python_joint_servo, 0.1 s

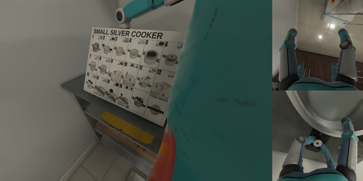R joints 60 70 -74 51 99 -73 -77, 497 -597 93, 0 -1 -100, 35 94 -1, 17, tips 0 -15 122, 79 0 120, 0 15 123, -81 0 120. L joints 63 82 -69 140 -95 80 -48, 299 297 168, 0 0 -100, -50 -87 0, 126, tips 0 73 123, 73 0 123, 0 -73 123, -73 0 123. Torso joints 506. Base. Head -60 38. Camera 119 -75 292, 39 -68 -62, -87 -50 0
right.servo_j([1.047, 1.220, -1.293, 0.896, 1.722, -1.283, -1.343])
right.gripper.move(0.017)
right.move_thumb(0.000, -0.015, 0.122)
right.move_index(0.079, 0.000, 0.120)
right.move_middle(0.000, 0.015, 0.123)
right.move_ring(-0.081, 0.000, 0.120)
left.servo_j([1.106, 1.440, -1.201, 2.443, -1.655, 1.392, -0.837])
left.gripper.move(0.126)
left.move_thumb(0.000, 0.073, 0.123)
left.move_index(0.073, 0.000, 0.123)
left.move_middle(0.000, -0.073, 0.123)
left.move_ring(-0.073, 0.000, 0.123)
torso.move(0.506)
base.move(0.000, 0.000, 0.000)
head.move(-1.046, 0.662)

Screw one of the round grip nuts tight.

right.servo_j([1.048, 1.216, -1.294, 0.888, 1.724, -1.283, -1.350])
right.gripper.move(0.002)
right.move_thumb(0.000, -0.004, 0.117)
right.move_index(0.077, 0.000, 0.122)
right.move_middle(0.000, -0.002, 0.113)
right.move_ring(-0.078, 0.000, 0.120)
left.servo_j([1.105, 1.439, -1.202, 2.441, -1.656, 1.391, -0.837])
head.move(-1.044, 0.663)
